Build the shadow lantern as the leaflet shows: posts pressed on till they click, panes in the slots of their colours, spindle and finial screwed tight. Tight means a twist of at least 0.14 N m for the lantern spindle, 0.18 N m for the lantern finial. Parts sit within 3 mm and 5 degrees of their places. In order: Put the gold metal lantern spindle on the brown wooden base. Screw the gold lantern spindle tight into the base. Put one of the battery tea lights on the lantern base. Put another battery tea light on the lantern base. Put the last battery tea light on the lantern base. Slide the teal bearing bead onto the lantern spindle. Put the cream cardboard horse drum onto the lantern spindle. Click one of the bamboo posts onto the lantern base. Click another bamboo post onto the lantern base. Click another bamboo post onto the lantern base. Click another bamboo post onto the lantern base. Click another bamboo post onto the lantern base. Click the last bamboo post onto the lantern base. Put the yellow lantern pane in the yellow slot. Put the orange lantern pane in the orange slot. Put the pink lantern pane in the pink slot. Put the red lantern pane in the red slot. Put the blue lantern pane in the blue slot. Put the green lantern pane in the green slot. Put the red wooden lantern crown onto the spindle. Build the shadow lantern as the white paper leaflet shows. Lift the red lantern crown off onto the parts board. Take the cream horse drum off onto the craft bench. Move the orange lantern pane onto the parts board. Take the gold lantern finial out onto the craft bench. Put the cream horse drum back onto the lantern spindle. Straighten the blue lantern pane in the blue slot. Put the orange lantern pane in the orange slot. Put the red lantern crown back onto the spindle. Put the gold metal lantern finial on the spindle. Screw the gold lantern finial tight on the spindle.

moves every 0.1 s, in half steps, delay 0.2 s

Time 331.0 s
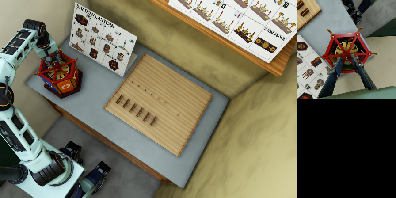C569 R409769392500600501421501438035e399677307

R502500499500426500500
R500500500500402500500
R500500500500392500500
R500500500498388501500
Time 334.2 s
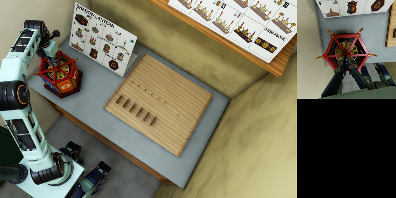C569 R409769391499600500585500447005e412673308

R502502499500604500500
R500502500499590498500
R500502500499574498500
R500502500500558497500e477506498
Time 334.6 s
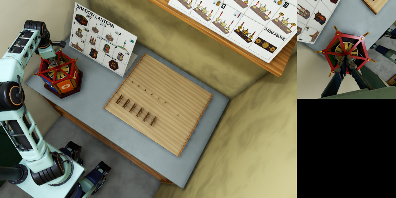C569 R409769391499600500523500403005e408674307

R498502501500544497500
R498502501500524500500
hold
hold
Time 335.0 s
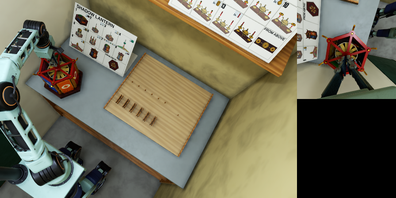C569 R409769391500600500489500401005e405675307

R498502501500524500500
R498502501499548498500
R498502501499552498500
R498502501500544500500
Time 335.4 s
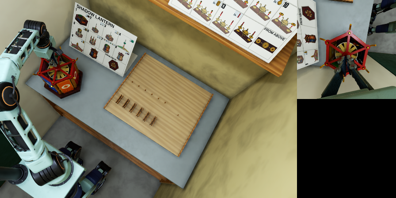C569 R409770391500600500471500404005e403676307

R500502503500526500500
hold
hold
R500502503502524499500
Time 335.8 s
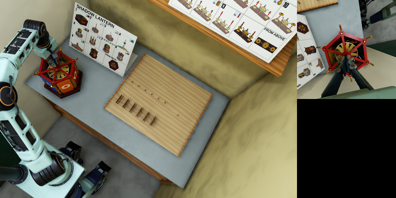C569 R409770391500600499451499413005e402676307

R500502503502548499500
R500502503503552500500
R501502504501546502500
R501502504500526500500
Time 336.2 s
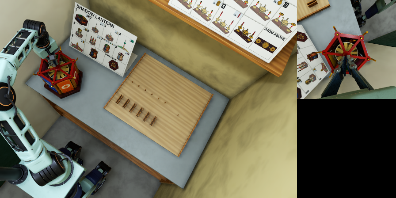C569 R408770391500600500429500429005e400677307

hold
R501502504502502499500
hold
hold
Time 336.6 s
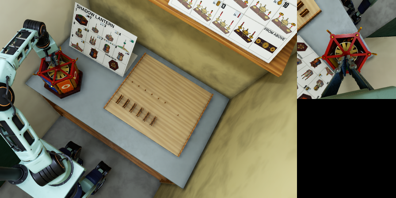C569 R408770391500600500421500439005e399677307

R501502502500500500500
hold
hold
hold
R500500500500500500500
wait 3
R500500500500500500529
hold
hold
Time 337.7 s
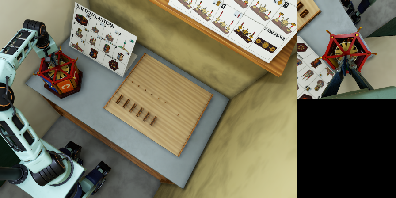C569 R408770391500600500421500439005e399677307

hold
hold
R501502502
hold
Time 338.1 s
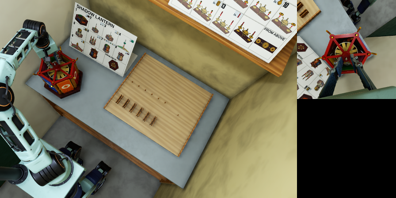C569 R408770391500600500421500439035e399677307

R500500500500474500500
R501500502500436500500
R501500502501408502500
R500502500501394502500
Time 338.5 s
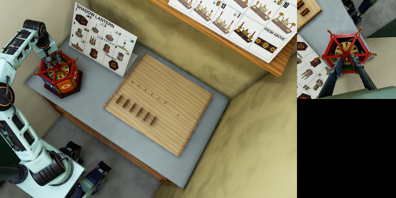C569 R409770391500600500431500428035e401676307

R500500500500390500500
R500500500498388501500
R500500500498386501500
R502500499498386501500
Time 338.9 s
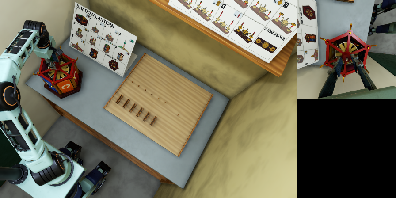C569 R409770392500600500504500400035e407675308

R500500500501388502500
R500500500501386502500e517496501
R500500500498386501500
R498500501498386501500
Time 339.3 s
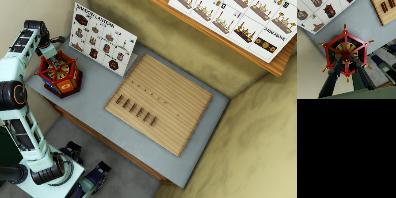C569 R409770392500600500579500438035e412673308

R501502502500398500500
R502500499501414502500
R499500498500444500500
R500500500500476500500
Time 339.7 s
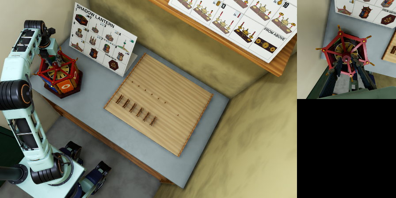C569 R409770392500600500599500515035e417673308

hold
hold
R500500500500500500465
hold
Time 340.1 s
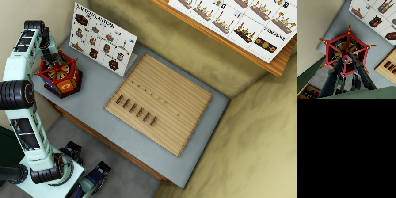C569 R409770392500600500595500533035e418673309

hold
hold
R502500499500510500500
R503502500499542498500
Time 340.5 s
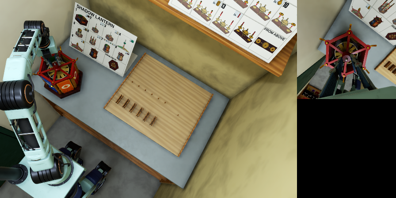C569 R409770392500600500594500533017e418673308

R503502500499574498500
R503502500500596500500
R503502500502606499500
R503500500500608497500
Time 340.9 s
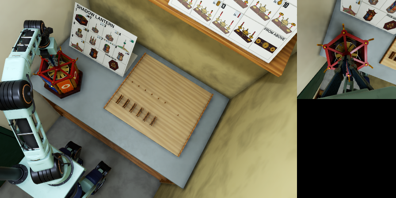C569 R409770391500600500600500493005e415673308

R502500499499610498500e470504496
R502500499500608500500
R502500499502606499500
R500500500500590497500
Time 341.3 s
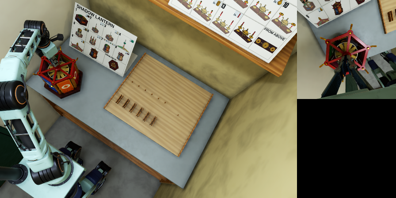C569 R409770391499600500563500422005e410674307

R499500498499570498500
R500500500500554500500
R498500501500540500500
R498500501500522500500
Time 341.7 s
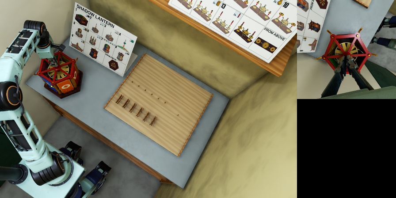C569 R409770391500600500505500400005e406674307

hold
hold
R498498501500524500500
R498498501500548500500
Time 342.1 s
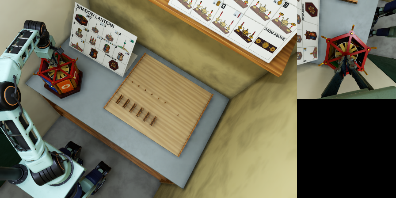C569 R409770391500600500490500400005e406675307

R498498501500554500500
R498498501500546500500
R500498503500526500500
hold
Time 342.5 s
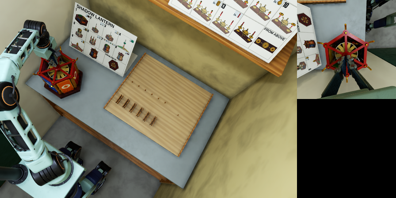C569 R409770391500600500459500409005e403676307

hold
R500498503502524499500
R500498503502548499500
R500498503502552499500
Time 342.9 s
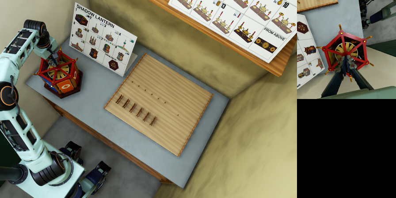C569 R409770391500600500450500414005e402676307

R501498502502546499500
R503498503502528499500
hold
hold
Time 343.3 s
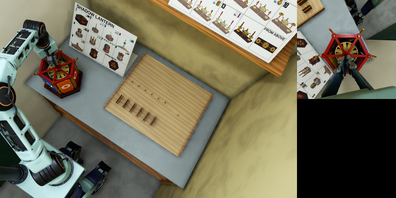C569 R408770391500600500423500437005e400677307

R500500500500500500500
hold
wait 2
R501500502500500500529
hold
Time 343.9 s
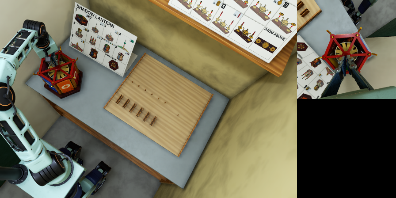C569 R408770391500600500421500438005e400677307

hold
hold
hold
hold
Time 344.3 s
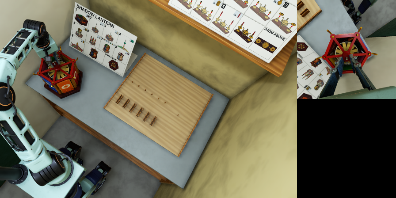C569 R409770392500600500421500438035e400677307

R499500498500496500500
R500500500500468500500
R503498500500432500500
R503498500501406502500
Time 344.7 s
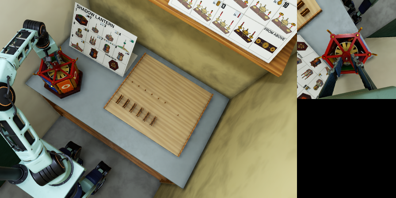C569 R408770391500600500428500430035e401676307

R502498499501394502500
R502498499500390500500
R500500500498388501500
R501500502498388501500
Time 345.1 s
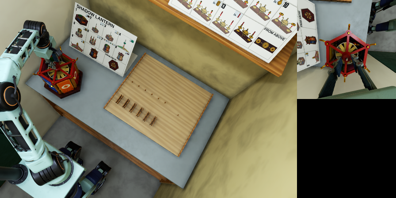C569 R409769391500600501499501400035e407674307

R501500502498386501500
R500500500500388503500
R500500500501388502500e517498501
R500500500500388500500
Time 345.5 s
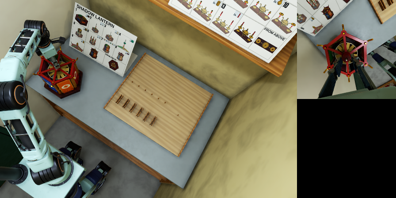C569 R409769392499600500575500434035e413673308

R497500500500388500500
R501500502500400500500
R502500499498420501500
R500500500498450501500
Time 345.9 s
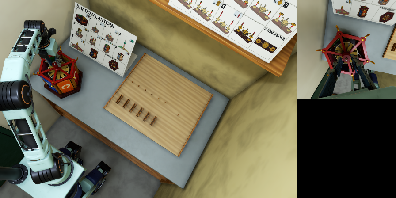C569 R409769392500600500600500510035e417673308

R500500500500482500500
R500500500
hold
R500500500500502500465
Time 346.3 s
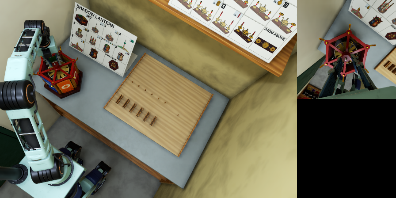C569 R409769391500600500594500533035e418673309

hold
R500500500
hold
hold
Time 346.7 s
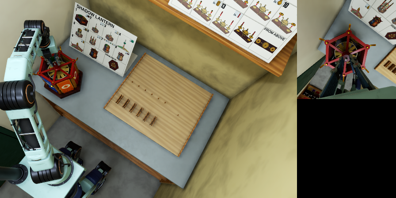C569 R409769391500600500595500532010e418673309

hold
R504500502500502500500
R504500502500530500500
R503500500502566499500
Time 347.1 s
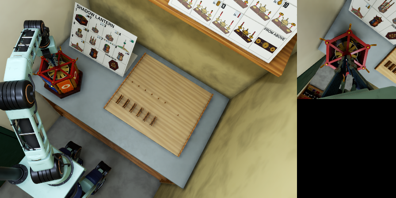C569 R409769391500600499595500532005e418673309

R503500500502590499500
R503500500500604497500
R503500500499608498500
R503500500500610500500
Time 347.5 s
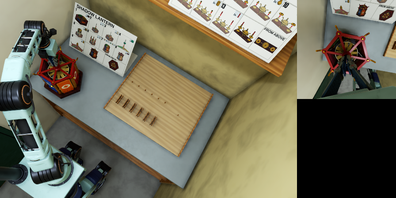C569 R409769391500600500595500469005e415673308

R502502499502612499500e470502496
R502502499500608497500
R500502500499592498500
R500502500499576498500
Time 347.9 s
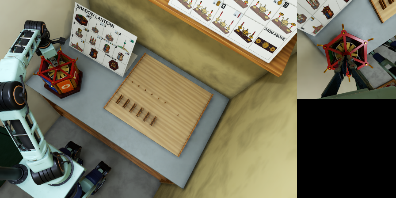C569 R409769391500600501542501409005e410674307

R500502500499560498500
R498502501500548500500
R498502501500530500500
hold
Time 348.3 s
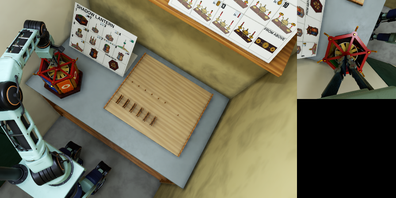C569 R409770391500600500494500400005e407675307

hold
R498502501500524500500
R498502501500548500500
R498502501502552499500
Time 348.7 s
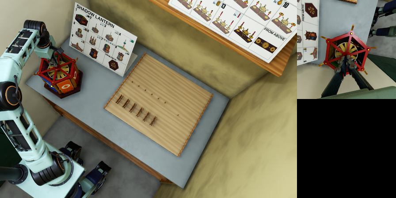C569 R409770391500600500482500402005e406675307

R497502503502544499500
R500502503500526500500
R500502503
hold
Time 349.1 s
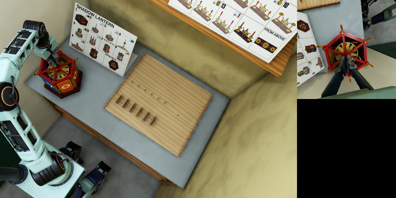C569 R409770391500600500452500412005e404675307

hold
R500502503500524500500
R500502503500548500500
R500502503502552499500
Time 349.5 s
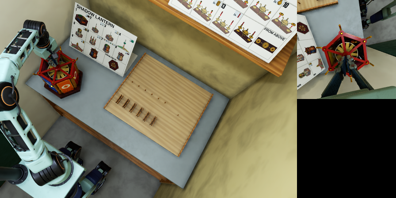C569 R409770391500600500445500416005e403676307

R501504504502544499500
R501504504500528500500
hold
hold
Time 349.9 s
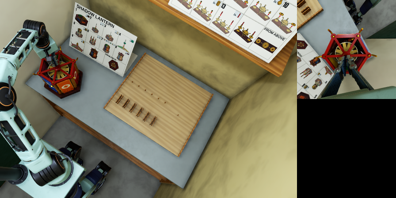C569 R408770391500600500422500438005e401676307

R500502500500500500500
hold
hold
hold
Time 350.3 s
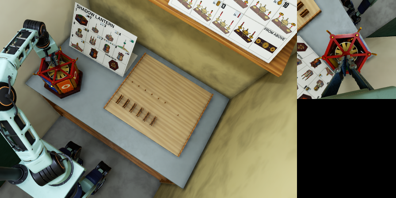C569 R408770391500600500421500438005e401676307

R500500500
hold
hold
hold
R500500500500500500529
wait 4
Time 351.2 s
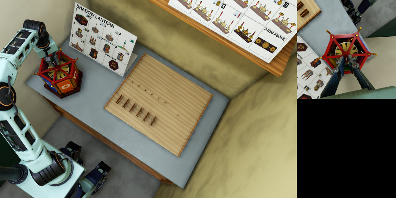C569 R408769391500600500421500438028e401676307

hold
hold
R501502502500474500500
R501502502500438500500
R501502502501410502500
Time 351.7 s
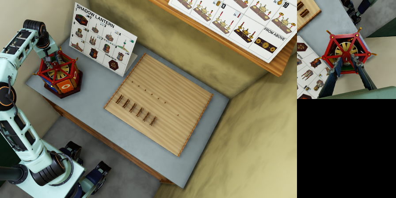C569 R408770391500600500423500436035e402676307

R501500502501396502500
R500500500501388502500
R500500500500388500500
R500500500500384500500
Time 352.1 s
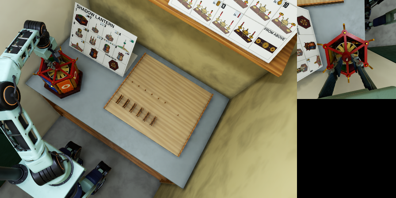C569 R409770392500600500482500402035e407674307

R501500502500384503500
R500500500498386501500
R500500500498388501500
R498500501500388503500e517500504
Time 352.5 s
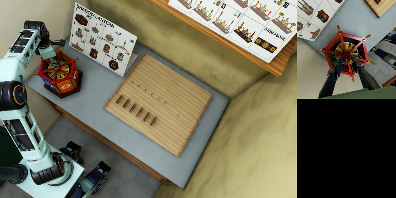C569 R409770392500600500565500424035e413673308

R500502500501388502500
R499502498500396500500
R500500500500416500500
R501500502498444501500
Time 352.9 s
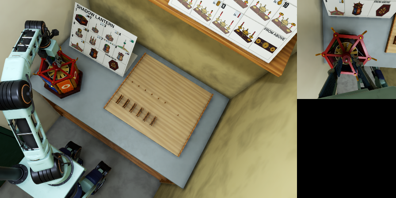C569 R409770392500600500600500499035e417673309

hold
R500500500500496500500
hold
R500500500500500500465
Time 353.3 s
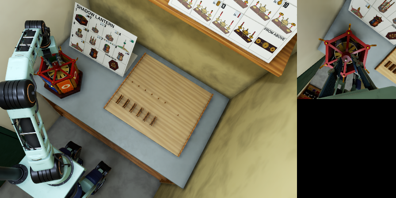C569 R409770392500600499595501532035e419673309

hold
hold
hold
hold
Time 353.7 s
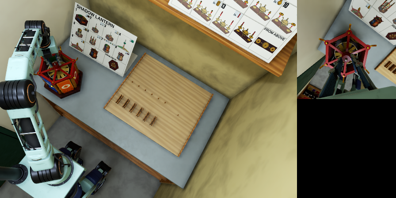C569 R409770392500600499595501533029e419673309

R502500499502524499500
R502500499502560499500
R502498499500588500500
R503498500500604500500
